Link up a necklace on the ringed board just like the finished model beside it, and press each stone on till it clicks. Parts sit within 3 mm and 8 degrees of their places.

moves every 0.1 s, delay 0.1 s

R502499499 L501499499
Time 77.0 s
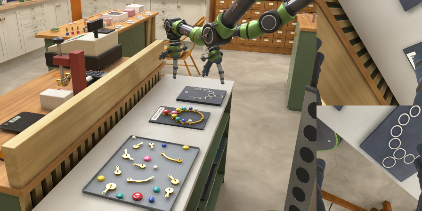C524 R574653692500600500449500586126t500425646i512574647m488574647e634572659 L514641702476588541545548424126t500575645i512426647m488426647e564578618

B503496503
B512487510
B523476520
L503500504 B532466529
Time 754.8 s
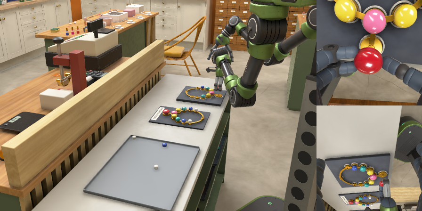C524 R597652779492597475595500468126t500425646i512574647m488574647e658630716 L588681717497600492533508594028t500523629i512478630m488478631e599652624

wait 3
L499499498
hold
hold
L500499498
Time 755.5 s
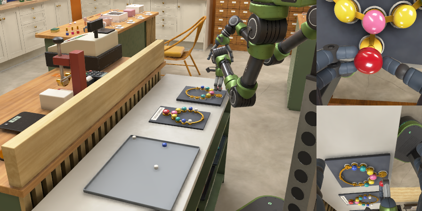C524 R597652779492597475595500468126t500425646i512574647m488574647e658630716 L587681717497600493533508594028t500523629i512478630m488478631e599652624

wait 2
L500501499
L500503500
L501507500
L502509499
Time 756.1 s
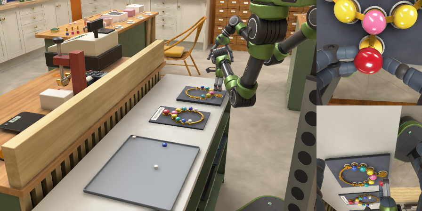C524 R597652779492597475595500468126t500425646i512574647m488574647e658630716 L588683717497600493533508594028t500523629i512478630m488478631e599652624

L502510498
L502509499
L501508499
L500507499
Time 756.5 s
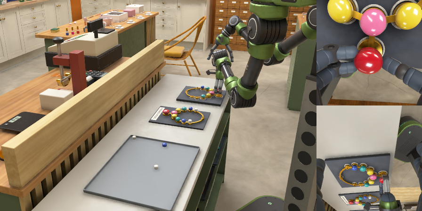C524 R597652779492597475595500468126t500425646i512574647m488574647e658630716 L588686717497600493533508594028t500523629i512478630m488478631e599653623

L500505499
L500503499
hold
hold
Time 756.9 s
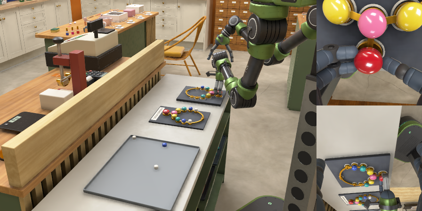C524 R597652779492597475595500468126t500425646i512574647m488574647e658630716 L588687717497600493533508594028t500523629i512478630m488478631e599653622

hold
Lt500495498m500504498
Lt500494497i500504499m500505497
L500500499t500493497i500505499
L500501499m500506498
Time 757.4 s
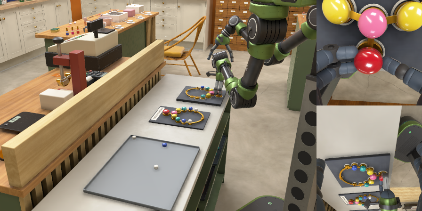C524 R597652779492597475595500468126t500425646i512574647m488574647e658630716 L588687717497600493533508594027t500522629i512478630m488479630e599653622

L500502499
Li500505498
L500501499
L500501499
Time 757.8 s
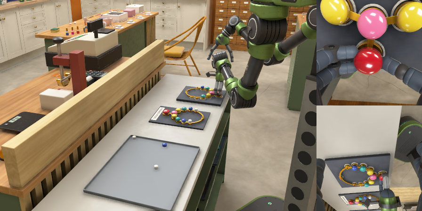C524 R597652779492597475595500468126t500425646i512574647m488574647e658630716 L588688717497600493533508594027t500522629i512478630m488479630e599653622

L500501499
L500501499
L500501499
hold
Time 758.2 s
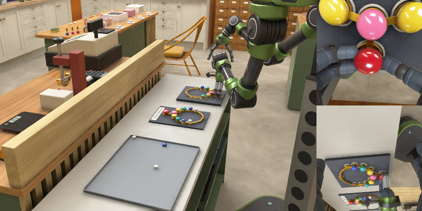C524 R597652779492597475595500468126t500425646i512574647m488574647e658630716 L588689717497600493533508594027t500522629i512478630m488479630e599653622

hold
L500501499
hold
L500501499
L500501499
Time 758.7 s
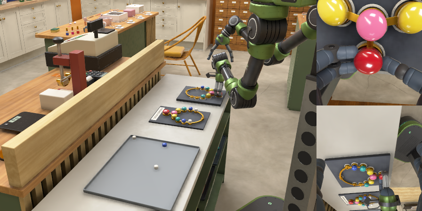C524 R597652779492597475595500468126t500425646i512574647m488574647e658630716 L588689717497600493533508594027t500522629i512478630m488479630e599653622

hold
hold
L500499499
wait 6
L501500498
hold
hold
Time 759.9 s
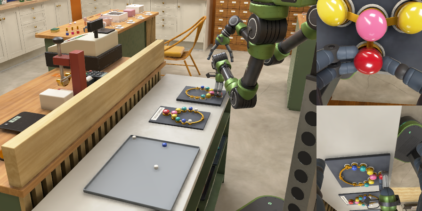C524 R597652779492597475595500468126t500425646i512574647m488574647e658630716 L588689717497600493533508594027t500522629i512478630m488479630e599653622

L500501499
hold
hold
L500502499
L500503499
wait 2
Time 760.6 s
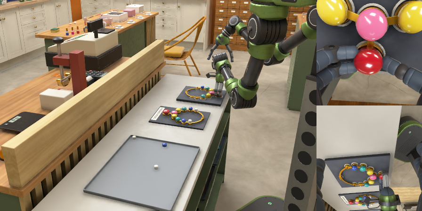C524 R597652779492597475595500468126t500425646i512574647m488574647e658630716 L588690717497600493533508594026t500522629i512478630m488479630e599653622

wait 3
L500501499
Lt500495498i500504499m500504499
L500500499t500498500i500501500m500501500
Lt500501500i500499500m500499500
Lt500502500i500498500m500498500
Lt500504500i500497500m500497500
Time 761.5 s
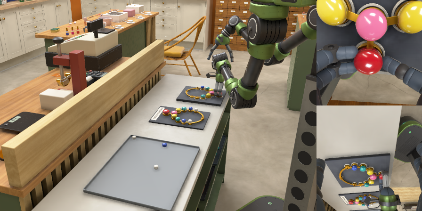C524 R597652779492597475595500468126t500425646i512574647m488574647e658630716 L588690717497600493533508594029t500523629i512477630m488478630e599653622

Li500497500m500497500
hold
Lm500498500
hold
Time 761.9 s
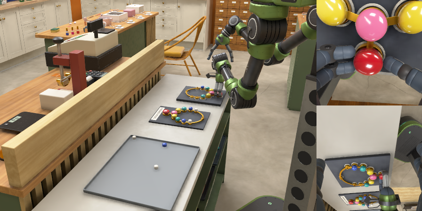C524 R597652779492597475595500468126t500425646i512574647m488574647e658630716 L588690717497600493533508594035t500527629i512474630m488474630e599653622

L500498499t500501500
L500496499
L500492499501500500500i500499501m500499501
L500488499502500499500
L500487499503500499500
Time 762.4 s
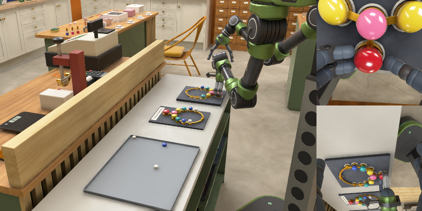C524 R597652779492597475595500468126t500425646i512574647m488574647e658630716 L588688717497600494533507594037t500528629i512474631m488474630e599653622

L499488498504500499500
L499490498503500499500
L500493499502500499500
hold
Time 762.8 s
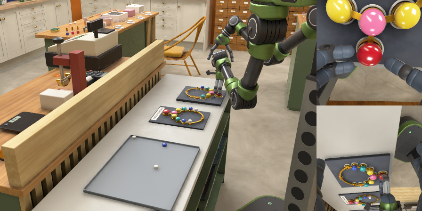C524 R597652779492597475595500468126t500425646i512574647m488574647e658630716 L588684717499600497534503594037t500528629i512473631m488473631e599654621

L500498499
hold
Lt500495500i500505500m500505500
hold
Li500505500m500505500
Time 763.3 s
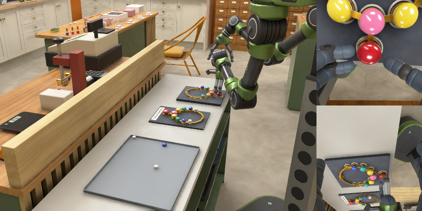C524 R597652779492597475595500468126t500425646i512574647m488574647e658630716 L588684717499600497534503594031t500525629i512476631m488476631e599654621

Lt500495501i500505500m500505500
Lt500495500i500505500m500505500
Lt500495500i500505500m500505500
Lt500495500i500505500m500505500
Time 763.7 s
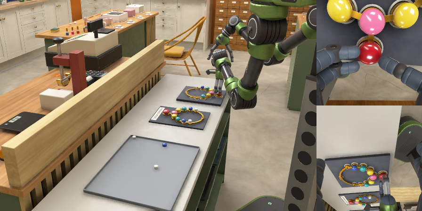C524 R597652779492597475595500468126t500425646i512574647m488574647e658630716 L588684717499600497534503594019t500519629i512482631m488482631e599654621

Lt500495500i500505500m500505500
Lt500495500i500505500m500505500
Lt500495500i500505500m500505500
Lt500495500i500505500m500505500
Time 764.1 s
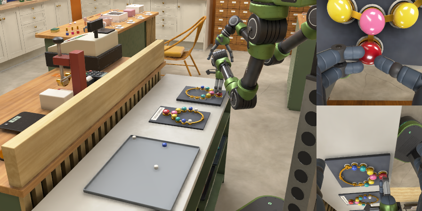C524 R597652779492597475595500468126t500425646i512574647m488574647e658630716 L588684717499600497534503594009t500514629i512487631m488487631e599654621

Lt500495500i500505500m500505500
Lt500495500i500505500m500505500
Lt500495500i500505500m500505500
Lt500499499i500501499m500501499
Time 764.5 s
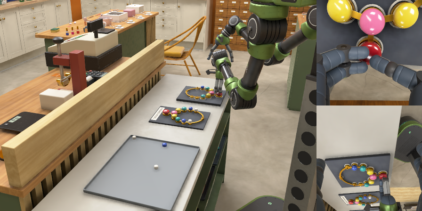C524 R597652779492597475595500468126t500425646i512574647m488574647e658630716 L588684717499600497534503594000t500507629i512493631m488493631e599654621

Lt500497498i500503498m500503498
Lt500495497i500504498m500504498
Lt500493497i500506498m500505498
Lt500495497
Li500504498m500504498
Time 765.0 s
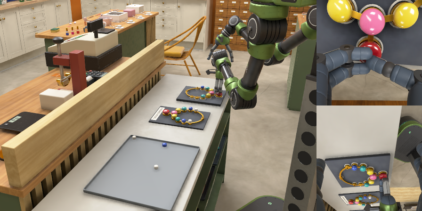C524 R597652779492597475595500468126t500425646i512574647m488574647e658630716 L588684717499600497534503594000t500504628i512496630m488496629e599654621

Lt500496497
hold
Lt500496498
L499500500
L499501500
L499501500
L500501499
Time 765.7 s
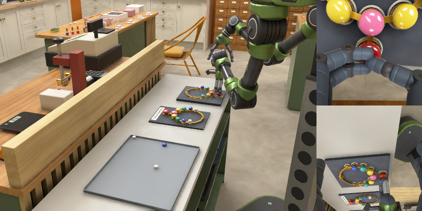C524 R597652779492597475595500468126t500425646i512574647m488574647e658630716 L588684717499600497534503594000t500504628i512496629m488496629e599654621

L500501499
L500502499
hold
L500502499
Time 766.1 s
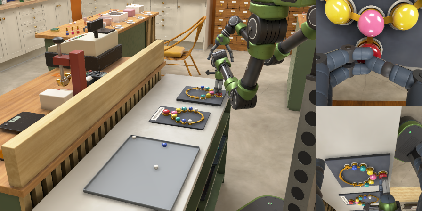C524 R597652779492597475595500468126t500425646i512574647m488574647e658630716 L588685717499600497534503594000t500503627i512496629m488496629e599654621

hold
L500502498
L500502498
L500503499
hold
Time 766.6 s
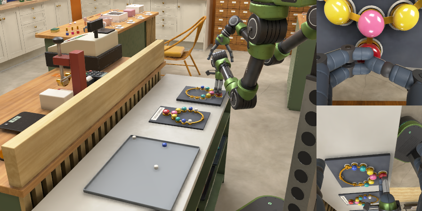C524 R597652779492597475595500468126t500425646i512574647m488574647e658630716 L588685717499600498534503594000t500503626i512496629m488496629e599654621

L500503498
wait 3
L500500498
L500497498
L500493498
L500489499
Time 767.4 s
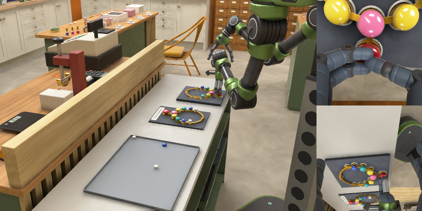C524 R597652779492597475595500468126t500425646i512574647m488574647e658630716 L588685717499600497534503594000t500503627i512496629m488496629e599654621

L500486499t500501500i500499500m500499500
L500486499t500511501i500490501m500490501
L500489499t500516502i500486501m500486501
L500491499t500516502i500485501m500486501
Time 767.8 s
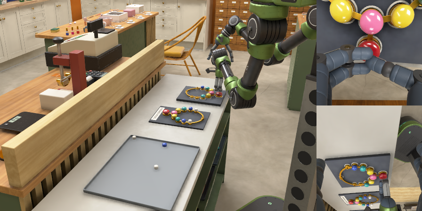C524 R597652779492597475595500468126t500425646i512574647m488574647e658630716 L588680717499600498534503594004t500511628i512490630m488490630e599653622

Li500490501
hold
Lm500498500
hold
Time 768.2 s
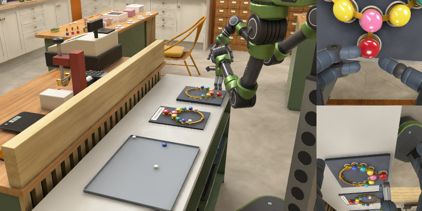C524 R597652779492597475595500468126t500425646i512574647m488574647e658630716 L588679717499600497534503594024t500521630i512480631m488480630e599653622

hold
L500499497501499500500t500499500i500501500
L498499494501498500500m500501500
L493498487500496500500
L488497478500494500500
L481496467500491500500
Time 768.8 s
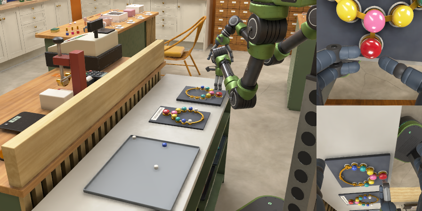C524 R597652779492597475595500468126t500425646i512574647m488574647e658630716 L586679715499600498531502595022t500520630i512481631m488481630e599654619

L476496457500489500500
L471496449500487500500
L469496445500487500500
L469496445500487500500
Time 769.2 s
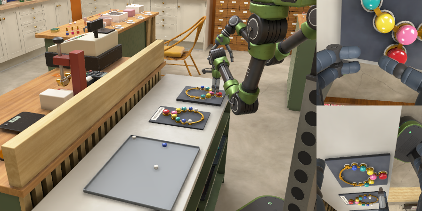C524 R597652779492597475595500468126t500425646i512574647m488574647e658630716 L578678701499600498518502598022t500520630i512481631m488481630e599658607

L469496446499487500500
L469497446499488500500
L468499446499488500500
L468500446499488501500
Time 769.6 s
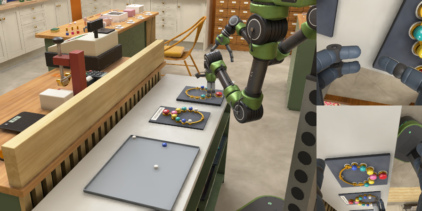C524 R597652779492597475595500468126t500425646i512574647m488574647e658630716 L567677682500600498503502600022t500520630i512481631m488481630e602660595

L468499446499488501500
L468499446499488501500
L467500446499489500500
L467501446499489500500
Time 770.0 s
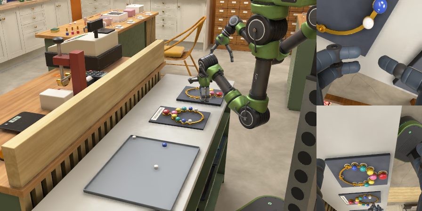C524 R597652779492597475595500468126t500425646i512574647m488574647e658630716 L556676663500600498488502599022t500520630i512481631m488481630e607660586

L467501445500489500500
L468501444500488501500
L469501443499488501500
L469501443499488501500
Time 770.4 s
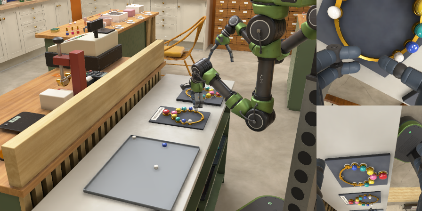C524 R597652779492597475595500468126t500425646i512574647m488574647e658630716 L545677644501600499474501597022t500520630i512481631m488481630e612660583

L468502443499488500500
L467503444499486500500
L467505445499485500500
L468505446499483501500
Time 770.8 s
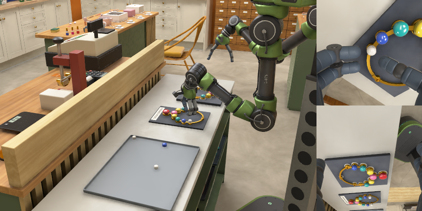C524 R597652779492597475595500468126t500425646i512574647m488574647e658630716 L534678625501600499460502592022t500520630i512481631m488481630e613660585

L469506446499482501500
L469507447499480500500
L469508447499479500500
L470510449499478500500
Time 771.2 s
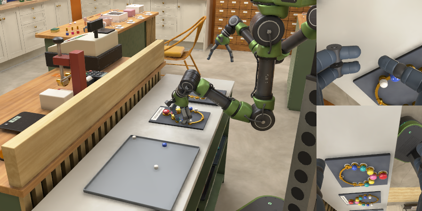C524 R597652779492597475595500468126t500425646i512574647m488574647e658630716 L522680604502600499438502579022t500520630i512481631m488481630e610660587

L471511451499477501500
L472510453499478501500
L474509455499479501500
L477507461499482500500
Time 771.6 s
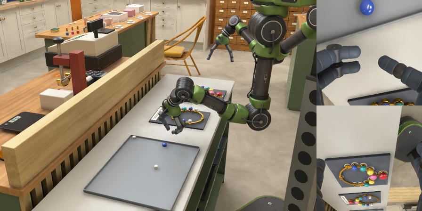C524 R597652778492597475595500468126t500425646i512574647m488574647e658630716 L512684588502600499420502560022t500520630i512481631m488481630e604660587

L482506469499486500500
L489503480499491500500
L495502488499495501500
hold
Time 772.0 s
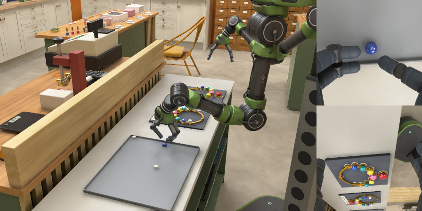C524 R597652778492597475595500468126t500425646i512574647m488574647e658630716 L507686579503600499412503548022t500520630i512481631m488481630e601660586

hold
hold
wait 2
L501499500
hold
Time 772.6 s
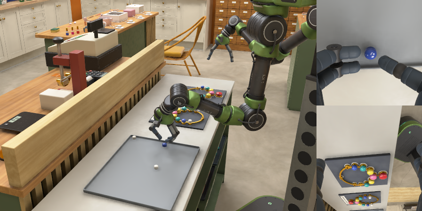C524 R597652778492597475595500468126t500425646i512574647m488574647e658630716 L507686579502600499412502548022t500520630i512481631m488481630e601660586

hold
L501500502
L501500504
L501501506
L501501506
L501503504
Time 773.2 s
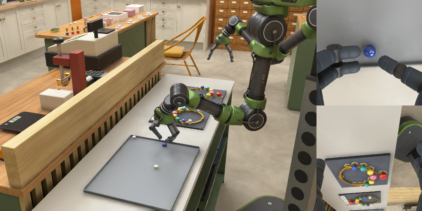C524 R597652778492597475595500468126t500425646i512574647m488574647e658630716 L507686581502600499412502548022t500520630i512481631m488481630e601660586

L502505501
L502506500
L501507499
L501506499
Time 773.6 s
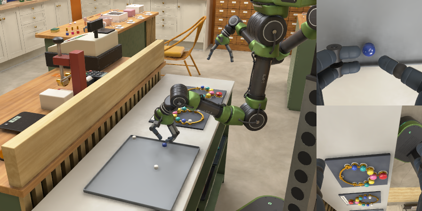C524 R597652778492597475595500468126t500425646i512574647m488574647e658630716 L507688581502600499412502548022t500520630i512481631m488481630e602660586

L501507499
L501506499
L501507500
L501506500
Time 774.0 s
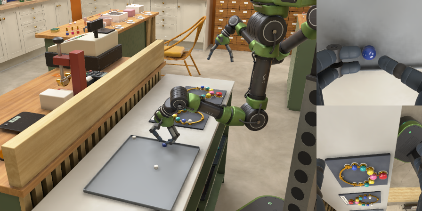C524 R597652778492597475595500468126t500425646i512574647m488574647e658630716 L507690581502600499412502548022t500520630i512481631m488481630e603660587

L501506500
L500505500
L500504500
L501503500
